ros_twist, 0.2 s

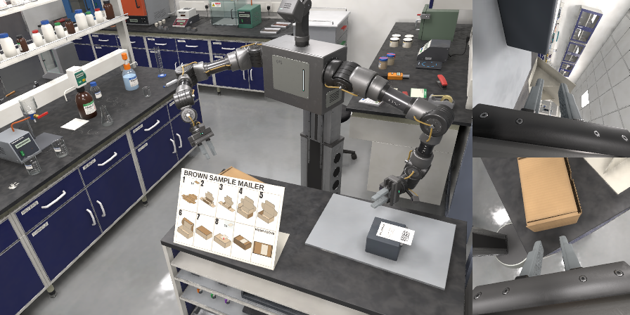R 519 -161 1029, -2 57 -82, 100 3 0, 30. L 295 557 996, 99 -15 -5, 5 -1 100, 27. Base. Camera 1415 1117 1995, -53 -65 -54, -73 68 -9

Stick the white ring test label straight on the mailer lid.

right_twist: {linear: {x: 0.000, y: 0.000, z: 0.000}, angular: {x: 0.00, y: 0.00, z: 0.00}}
right_gripper: {position: 0.030}
left_twist: {linear: {x: -0.061, y: 0.147, z: -0.011}, angular: {x: -0.01, y: -0.03, z: 0.02}}
left_gripper: {position: 0.024}
cmd_vel: {linear: {x: 0.000, y: 0.000}, angular: {z: 0.00}}
